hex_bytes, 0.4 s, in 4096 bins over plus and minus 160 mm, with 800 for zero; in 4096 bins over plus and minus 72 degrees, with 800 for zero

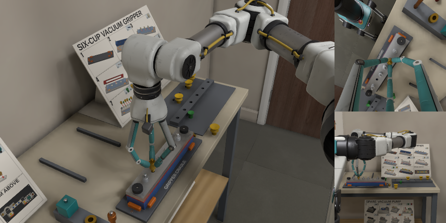R -50 575 580, 0 100 -1, -88 0 48, 13, tips 0 -14 199, 10 6 199, -11 6 199. Base. Camera 659, -1 59 81, 100 2 0

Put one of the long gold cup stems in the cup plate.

7F87FD852800800800FFF800800800800800800800800800800800800
